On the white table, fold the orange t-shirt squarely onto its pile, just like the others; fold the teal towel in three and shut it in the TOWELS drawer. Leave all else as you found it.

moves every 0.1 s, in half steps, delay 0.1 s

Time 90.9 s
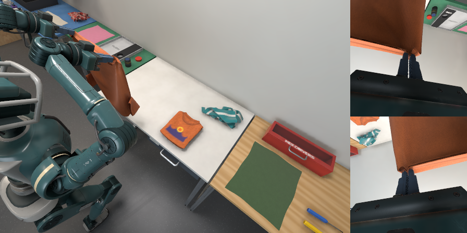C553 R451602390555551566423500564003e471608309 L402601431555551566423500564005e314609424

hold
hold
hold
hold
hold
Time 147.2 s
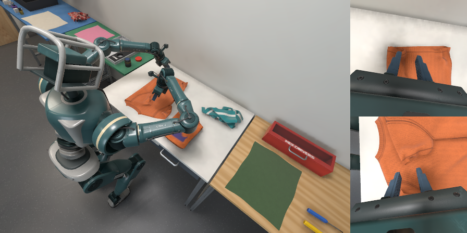C553 R489701437470595510534501594036e531658362 L506700510541587527566492425034e411648479

R557474505501532494500 L465472471499524512500
R561476506501534494500 L463474467499524512500
R563478510500536496500 L458476464499526512500
R565480512498538496500 L456478462499526510500
R564482514497538494500e498482496 L456480462501526510500
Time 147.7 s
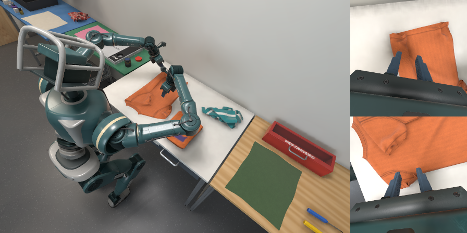C553 R505694439479596518563499578036e532654356 L496692502536591518547498412034e403640482

R560484516499538494500e496480502 L458484462501528510500
R554488521500536496500 L460486460501528508500
R551492527500536498500 L460492460501528506500
R543496532500534498500 L462496459500528504500
R536498535502534498500 L466498457500526504500
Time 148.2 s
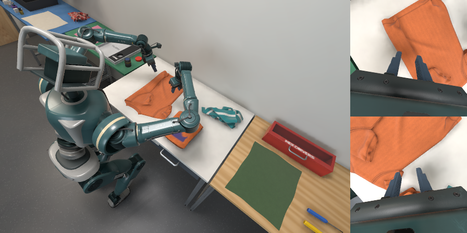C553 R521691445489597522586498551036e531651358 L484688491534593510522503402034e392636485

R532502539504534498500 L471500449500526502500
R530504543506534499500 L476502440500528498500e474492505
R529506547508534499500 L479504432498528496500
R529506549510534499500 L483506425498528498500
R531508551510534497500 L490508423498530498500
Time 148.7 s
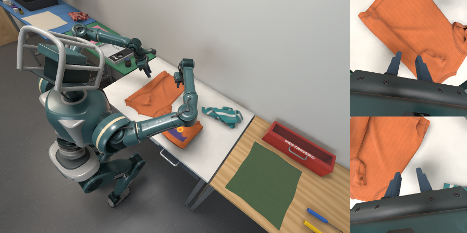C553 R529692456498596528598495521036e529650365 L477689475536593501496503400034e384635486

R529508551512534497500 L496510420496530496500
R525508552512534497500 L498510418496528496500
R525510550512532497500 L502510419495526494500
R525510546512532497500 L509510423495526494500
R524510544512530497500 L513510428496526496500
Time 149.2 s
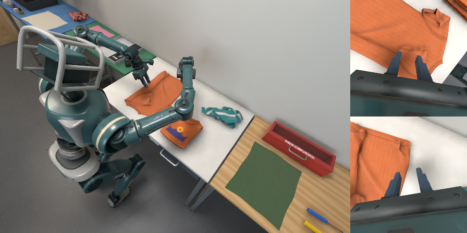C553 R537694470511592536599493488036e526651375 L477691453539591489470501405034e386636487

R520512540512528499500 L518512436496522496500
R518514536510526501500 L523512444496520496500e535506491
R517514532508524503500 L527516445496518496500
R515514531508524503500 L531518445497518494500
R513518531508522501500 L535520446497516494500
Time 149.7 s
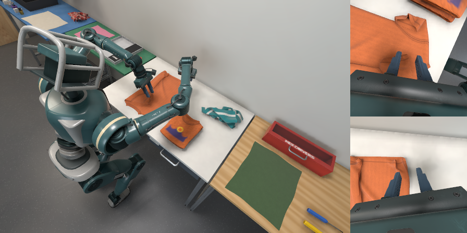C553 R542698481520589541593496463036e522653383 L483695436539590478451500413034e396639484

R513520529508520501500 L537522444495514494500
R513522527510520503500 L543524446495514494500
R510522523508518503500 L545524447497512494500
R506518518506514503500 L538520458498510496500
R503512512506510503500 L527514471498506496500
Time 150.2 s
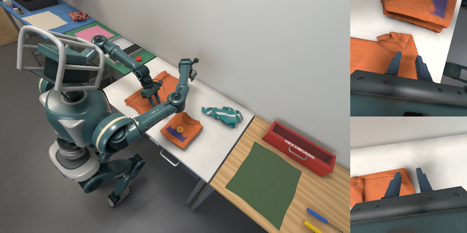C553 R545703488525587543584502446036e518657390 L494701421539587471440500420034e410645479

R503508506 L515508487
hold
hold
hold
R496504502500504498500 L508506503500508500500
R490512505500506498500 L515514507500516500500
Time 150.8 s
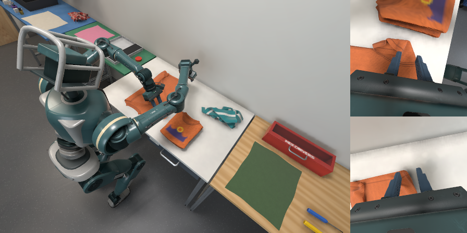C553 R545705489526586544582504443036e517658391 L497703419540586469438500421034e414647477

R487522507500508500500 L519524510500520500500
R486528505502510502500 L521528510500522500500
R488528505502510502500 L517532506500518500500
R494530503500508500500 L510532503500512500500
R496532502500506500500 L506530501502508500500
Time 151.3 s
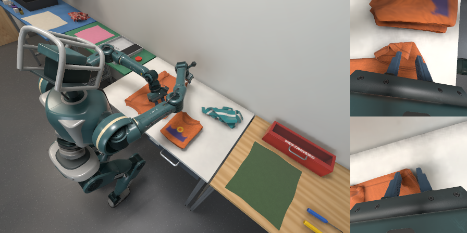C553 R542711491530586542577505437036e516660392 L502710421533586462426500433034e417656476

R498532502500506500500 L504530502
R500524502 L502526500500502500500
R500518500 L500518500
L500508500
R500502500
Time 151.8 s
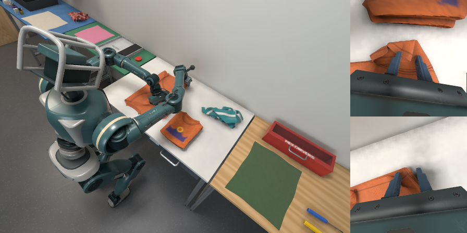C553 R542718491531586541575504434036e515663394 L503717421532587462423500436034e419660475

hold
R500500500500500500480 L500500500500500500482
hold
hold
hold
hold
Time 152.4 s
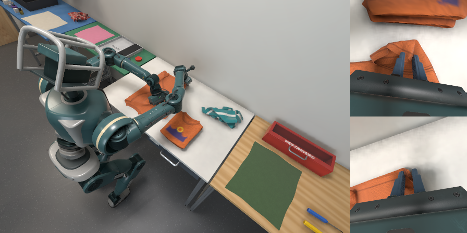C553 R542718491531586541575504434016e515664394 L503717421532587462423500436016e419660475

hold
R500500500500500500492 L500500500500500500492
R500500500500500500492 L500500500500500500492
R500500500500500500493 L500500500500500500493
hold
R500500500500500500495 L500500500500500500495
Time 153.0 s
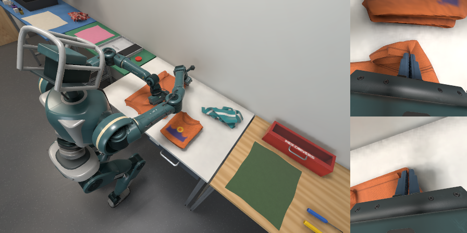C553 R542718491531586541575504434005e515664394 L503717421532587462423500436003e419660475

hold
hold
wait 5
R498496500 L498492502
R498492500 L496486504
R498486500 L493478507
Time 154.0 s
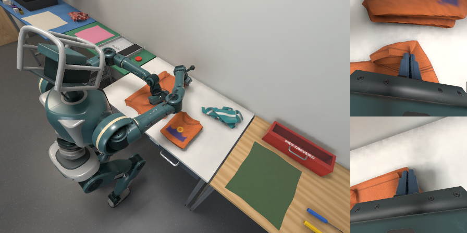C553 R542718491531586541575504434002e515663394 L503716421532587462423500436002e419660475

R498482498 L489474509e485478510
R496482498500498502500 L485472510500502500500
R496484500 L483474512
R496486500500498500500 L481476514500502500500
R494484501500498500500 L481474514500504500500
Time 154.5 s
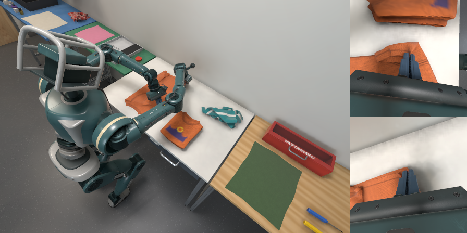C553 R541714491530586542576505435002e515661393 L499709424532587461423500436002e415656478

R492484501500498502500 L479474516
R490486503500498502500 L476476518500504502500
R488488505502498502500 L474478521502504502500
R487488507 L472478521502506502500
R487490507500498502500 L470482521502506502500
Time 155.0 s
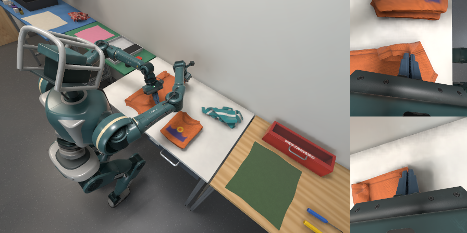C553 R539710491528586543577506436002e515660393 L493703428530587461421500439002e409653481

R485492510500498502500 L468488523502506502500
R485494510502498502500 L468494525502506502500
R485496510 L466498525502506504500
R485496512502498500500 L466500527504508504500
R483496512502498500500 L463500528504508502500
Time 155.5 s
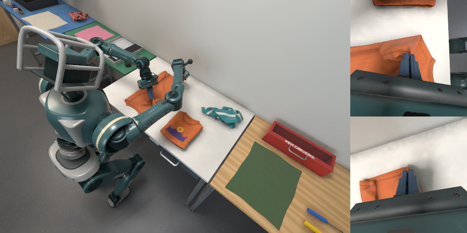C553 R535708494526586544578508438002e514659394 L484700435527588461418500443002e401652486

R481498514502498502500 L463500528502508502500
R481498516502498502500 L461502530502508502500
R481500516502498502500 L463504530502508504500
R479500516502496502500 L464504528504508504500
R481504516 L466506525504508502500e473492507
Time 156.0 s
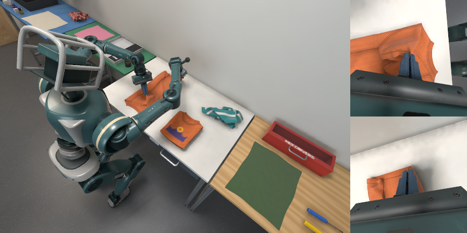C553 R530707498525585546579510439002e512659397 L474700443522590462414500450002e392652489

R481508516502498500500 L466510523504508502500e473496507
R478512520 L468516521504508504500
R480514520500498500500 L470524521504508504500
R482516518500498502500 L472524521506506503500
R483516516 L476524518506506503500
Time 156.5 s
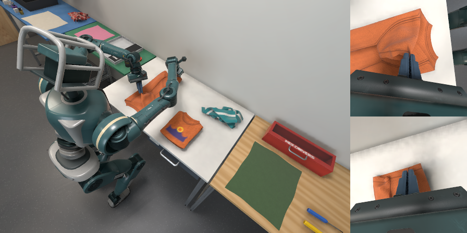C553 R524709503523585547580511441002e507661401 L465704449517592465410500456002e384653492

R483516516 L479524516504506502500
R485518513500498500500 L481526514504506502500
R491516509 L485520512
R495512507 L491514507502502502500
R496506504502500502500 L496508502
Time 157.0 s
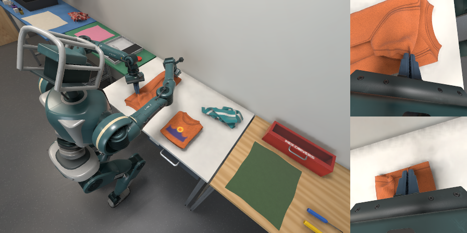C553 R520714506522585548580512442002e503663405 L459710454514594468408500460002e380655493

hold
R502500500500500500500
hold
hold
R500502500 L496502502
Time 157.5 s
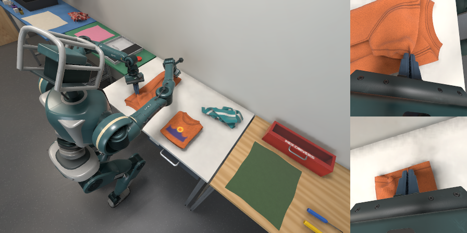C553 R520715507522585548580512442002e503664405 L459711454513594468408500461002e380656493

R500504500 L493506507
R500508500 L491508509
R500508500500500502510 L493508509500500498510
R500506500 L495508507
R498504500500500500521 L496506502500500500526
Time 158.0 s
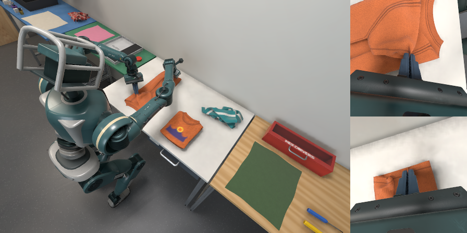C553 R520716507521585548580513442007e503665405 L457713456514594468408501460002e378657493

hold
R498498500500500500513 L498498500500500500513
R498492500 L498490502500498502500
R500486500 L500482502500496502500
R502480498 L500476504500494502500
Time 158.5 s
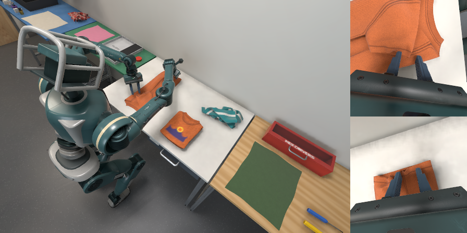C553 R519716507521585548580513442034e502665405 L456713456514594469408500460034e377657493

R502474496 L501470506502490502500
R500472496 L501468508502486500500
R500476498 L501470508500484500500
R502482498 L501474510500482502500
R504484496 L501476514502482502500
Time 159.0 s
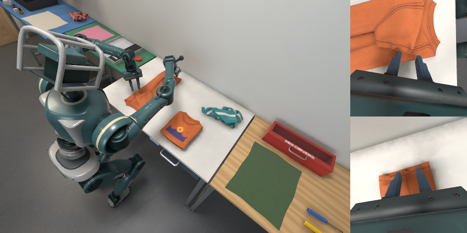C553 R520709506521585548580513442034e504661404 L457705458516594471413500451034e375653493

R505486493 L504478520502478502500
R509488491 L506478525502476502500e494478497
R513488487 L509478531504472502500
R515488485500498500500 L514478537504470500500
R517490484498498502500 L514480543504468500500
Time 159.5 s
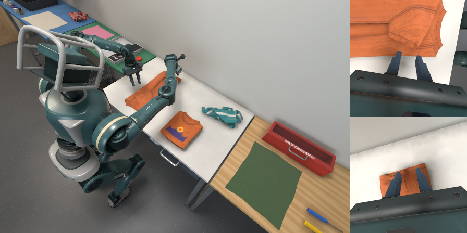C553 R522706504521585548580513442034e506659402 L458698464520595477426500433034e374648492

R517492484 L517480547504466502500
R519490484 L519482548506464501500
R520490482500498500500 L521484548506462501500
R519492484 L523486548504462502500
R519496484 L525486550504464502500
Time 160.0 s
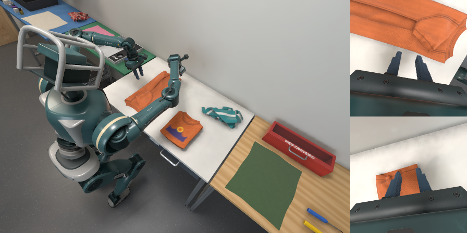C553 R526703499520585548581513443034e511658398 L463693476526596489452502412034e374644491

R515496487 L525488548502464502500
R513496489 L526492544502464500500
R511498491 L528498541502466500500
R509500491498498502500 L530500537500466500500e529488491
R507502493 L532502537500466498500
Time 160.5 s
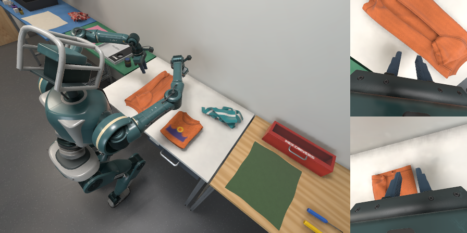C553 R531702496520585548581513443034e514657394 L470691489527596499485503401034e380642490

R508502495500500500500 L534502539502466496500
R506500495 L534506539501466492500
R506500495 L536508539501466490500
R508500495e503494494 L536510541501466490500
R508500495e502490498 L536510541501466490500
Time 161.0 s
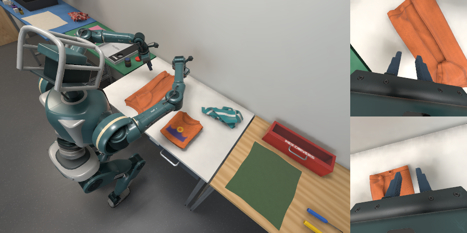C553 R532702494519586548581513443034e515657393 L479692499530595508518503402034e388641488

R508500495500498498500e503496494 L536510539501468490500
R506500495 L534512537503468490500
R506500495 L534512535503470490500
R506500497 L529512531501472490500
L527512530501474492500
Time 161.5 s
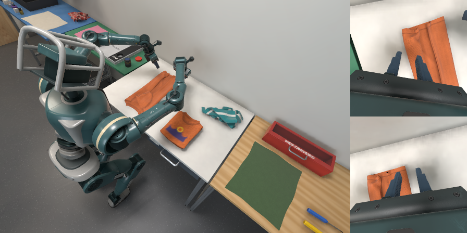C553 R534702493519586548582513444034e516656392 L488695510534592519547501412034e396644486

R504500498 L525514528501474492500
R506500497 L522516524501476492500
R506500497 L522516522501478492500
R504500500 L520518520501480494500
R504500500 L520520518499480494500
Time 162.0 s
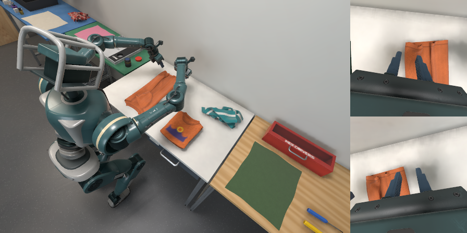C553 R536702493519586548582513444034e516657391 L495699517536589528566497425034e403647484

L520520518499482494500
R502500500 L516520517499484494500
L513518511499488494500
R502500502 L509512507502492496500
hold
